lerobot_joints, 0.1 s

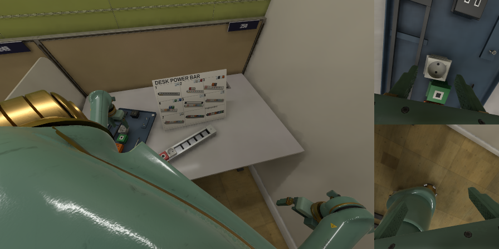R joints 5 -1 14 104 131 131 118, 358 -311 801, 0 0 -100, 0 -100 0, 110. L joints -6 20 54 93 66 -129 28, 191 594 822, -1 0 -100, 52 -86 0, 66. Torso joints 398. Base. Head 37 56. Camera 103 43 1424, 45 34 -83, 61 -80 0
{"right_j1.pos": 5.1, "right_j2.pos": -1.2, "right_j3.pos": 13.6, "right_j4.pos": 103.9, "right_j5.pos": 130.5, "right_j6.pos": 131.3, "right_j7.pos": 118.1, "right_grip.pos": 100, "left_j1.pos": -5.9, "left_j2.pos": 19.6, "left_j3.pos": 54.1, "left_j4.pos": 93.4, "left_j5.pos": 66.1, "left_j6.pos": -128.8, "left_j7.pos": 27.7, "left_grip.pos": 60, "t1.pos": 398.4, "forward.pos": 0.0, "left.pos": 0.0, "turn_left.pos": 0.0, "pan.pos": 37.2, "tilt.pos": 55.6}

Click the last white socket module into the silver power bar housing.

{"right_j1.pos": 5.1, "right_j2.pos": -1.2, "right_j3.pos": 13.6, "right_j4.pos": 103.9, "right_j5.pos": 130.5, "right_j6.pos": 131.3, "right_j7.pos": 118.1, "right_grip.pos": 100, "left_j1.pos": -5.9, "left_j2.pos": 19.8, "left_j3.pos": 52.9, "left_j4.pos": 90.1, "left_j5.pos": 63.8, "left_j6.pos": -124.2, "left_j7.pos": 25.0, "left_grip.pos": 60, "t1.pos": 398.4, "forward.pos": 0.0, "left.pos": 0.0, "turn_left.pos": 0.0, "pan.pos": 37.2, "tilt.pos": 55.6}
